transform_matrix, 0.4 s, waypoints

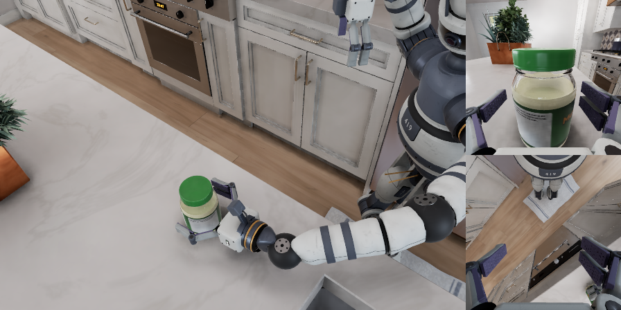R 280 -28 227, 0 0 -100, 0 100 0, 120. L 679 254 59, 76 -64 -9, -64 -77 0, 120. Camera 572 745 762, 1 -67 -75, -99 8 -9
right matrix: -1.000 0.000 0.000 0.280 0.000 1.000 0.000 -0.028 0.000 0.000 -1.000 0.227; gripper: 0.120
left matrix: 0.071 -0.640 0.765 0.679 -0.060 -0.768 -0.638 0.254 0.996 -0.001 -0.093 0.059; gripper: 0.120

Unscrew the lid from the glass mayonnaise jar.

left matrix: 0.070 -0.647 0.759 0.679 -0.062 -0.763 -0.644 0.254 0.996 -0.002 -0.093 0.060; gripper: 0.058
